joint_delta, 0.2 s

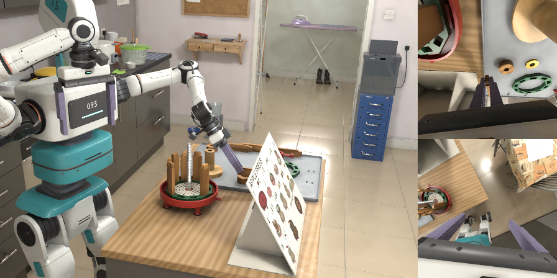R joints 144 45 -103 96 -49 111 -105, 360 -231 1260, 0 0 -100, -34 -94 0, 128. L joints 110 59 -120 114 -123 62 91, 560 320 969, 57 13 -81, -39 91 -13, 11. Torso joints 386. Base. Camera 1248 -1099 1679, -47 81 -35, 86 51 2

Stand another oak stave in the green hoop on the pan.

L510526547499590490541489
